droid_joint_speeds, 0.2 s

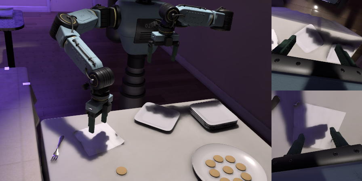R joints 99 46 -120 74 103 -72 -16, 527 -367 59, -2 -1 -100, -64 77 1, 72. L joints 104 9 -84 99 105 -96 91, 355 -37 244, 0 0 -100, 0 100 0, 110. Torso joints 187. Camera 1390 -621 737, -79 36 -49, 36 93 11

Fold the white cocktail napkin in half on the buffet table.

[-0.24, -0.35, 0.20, -0.63, -0.02, -0.15, -1.51, 0.42, 0.00, 0.01, 0.00, 0.01, 0.00, 0.00, 0.00, 0.00, 0.000]
